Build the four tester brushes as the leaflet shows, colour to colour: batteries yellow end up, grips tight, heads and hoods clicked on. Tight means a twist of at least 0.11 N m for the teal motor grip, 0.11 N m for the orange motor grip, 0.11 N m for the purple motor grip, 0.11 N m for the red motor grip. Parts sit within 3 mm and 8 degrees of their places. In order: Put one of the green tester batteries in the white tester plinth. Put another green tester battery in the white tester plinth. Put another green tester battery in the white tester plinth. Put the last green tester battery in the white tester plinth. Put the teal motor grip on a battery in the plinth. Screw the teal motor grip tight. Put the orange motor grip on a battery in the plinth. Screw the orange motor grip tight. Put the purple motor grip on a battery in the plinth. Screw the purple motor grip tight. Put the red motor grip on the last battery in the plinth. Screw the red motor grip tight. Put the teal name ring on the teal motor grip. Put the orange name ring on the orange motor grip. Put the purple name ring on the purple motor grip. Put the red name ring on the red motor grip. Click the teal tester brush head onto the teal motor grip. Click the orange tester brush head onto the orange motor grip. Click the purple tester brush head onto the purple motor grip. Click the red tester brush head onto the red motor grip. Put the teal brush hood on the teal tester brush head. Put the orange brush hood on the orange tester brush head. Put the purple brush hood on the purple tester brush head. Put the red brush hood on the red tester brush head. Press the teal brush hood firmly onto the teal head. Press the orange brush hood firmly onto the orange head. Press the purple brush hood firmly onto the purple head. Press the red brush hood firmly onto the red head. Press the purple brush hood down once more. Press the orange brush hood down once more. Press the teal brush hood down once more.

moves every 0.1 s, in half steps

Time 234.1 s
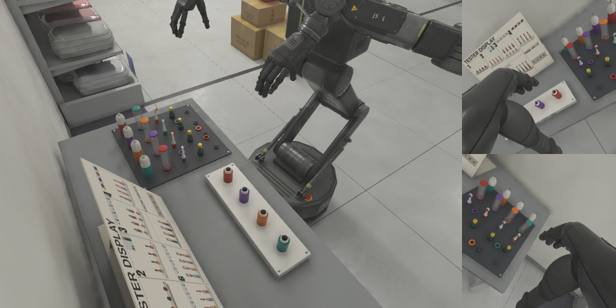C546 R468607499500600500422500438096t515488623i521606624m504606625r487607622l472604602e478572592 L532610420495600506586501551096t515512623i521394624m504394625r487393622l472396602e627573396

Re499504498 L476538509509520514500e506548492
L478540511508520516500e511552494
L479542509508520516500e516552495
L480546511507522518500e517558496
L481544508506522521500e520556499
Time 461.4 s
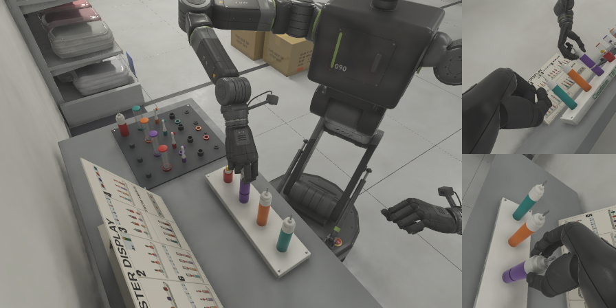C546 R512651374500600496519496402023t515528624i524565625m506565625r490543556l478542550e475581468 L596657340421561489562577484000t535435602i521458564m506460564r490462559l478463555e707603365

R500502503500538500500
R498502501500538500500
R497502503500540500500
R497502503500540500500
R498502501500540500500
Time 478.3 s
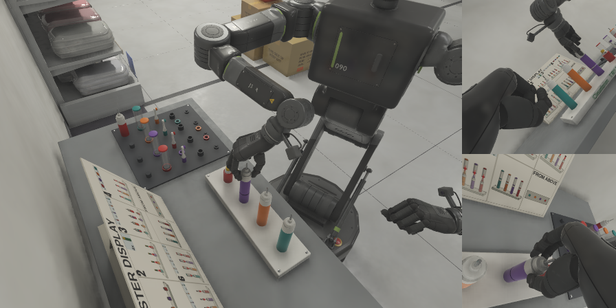C546 R512652376499600500400499499022t514527624i524564626m505564625r490542556l478542551e488591436 L596657340421561489562577485000t535435602i521458564m506460564r490462559l478463555e707603365

Rt503513497i499492498m501495499r500501500
Rt503511497i499493498m501496499
hold
Rt501507498i499496499m500498499
Rt500501500i500499500m499500500
Rt500499500i500501500m499501500
Rt500499500i500502500m500502500
Rt500499500i500502500m500502500
Rt500498500i500503500m500503500
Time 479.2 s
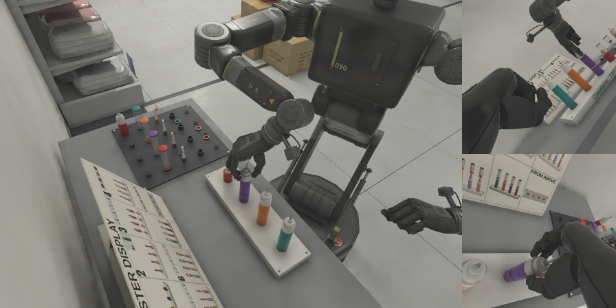C546 R512652376500600500400500500027t514524624i524566626m506566625r490543556l478542551e489590435 L596657340422561489562577485000t535435602i521458564m506460564r490462559l478463555e707603365

Rt500494500i500509500m500508500r500499502l500499501
Rt501494500i499509500r500498506l501498505
Rt501496500r500499504l500499504
Rt501499500m501502500r500497504l501498504
Rr500498503l501498503
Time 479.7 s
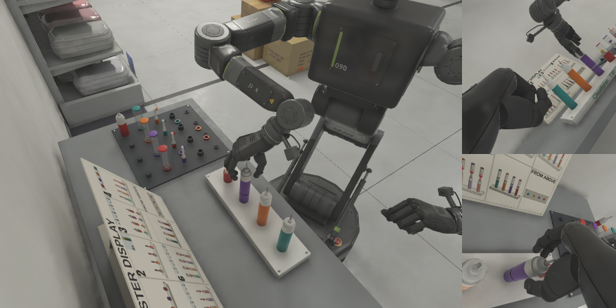C546 R512652376500600500400500500042t515518624i524575626m506574625r490541561l478540555e489590435 L596657340422561489562577485000t535435602i521458564m506460564r490462559l478463555e707603365

R500498503r500499503l501499503
R500498503500494500500r500500502
R500500503500484500500r500500502e497478505
R498502504500470500500l500500501e492466512
R497498503500458500500r500501501l500500501e483472524
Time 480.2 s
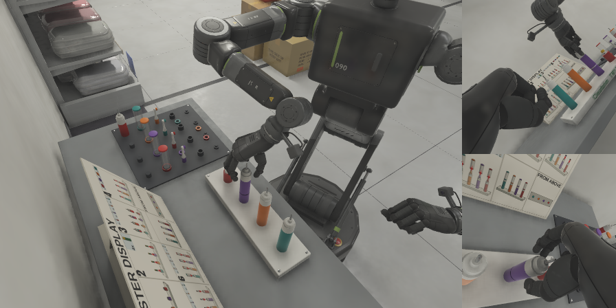C546 R512652376500600500401500488042t515518624i523576626m507575625r490539565l479539558e488587436 L596657340422561489562577485000t535435602i521458564m506460564r490462559l478463555e707603365

R498498501500440500500e474486541
R498498501499418498500e465496565
R500498503499402498500e459496583
R500500503500394500500e460494590
R500496503497394500500e469490585
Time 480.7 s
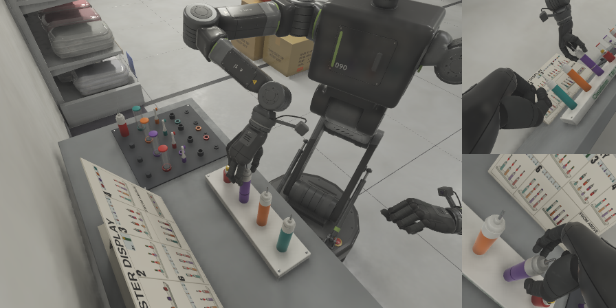C546 R512652375500600501435501424042t515518624i523576626m507575625r490540566l479539559e479584453 L596657340422561489562577485000t535435602i521458564m506460564r490462559l478463555e707603365

R500498503499396498500e475488580
R498498501499404498500e486486558
R497494500499416498500
R498498501499428498500
R498498501499434498500
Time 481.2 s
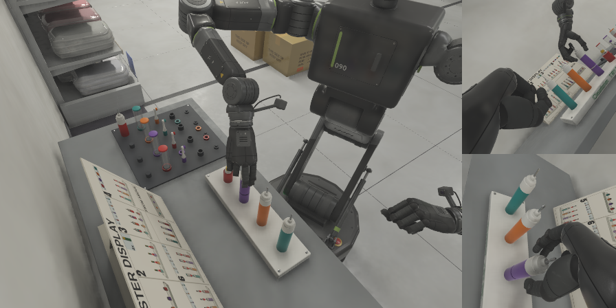C546 R512652374500600501511501401042t515518624i523576626m507575625r490540566l479539559e475580466 L596657340421561489562577485000t535435602i521458564m506460564r490462559l478463555e707603365

R497498500499436498500
R497498500499436498500
R500498500499436498500e497556497
R500498503500426500500e501580486
R498500504500414500500e509572467
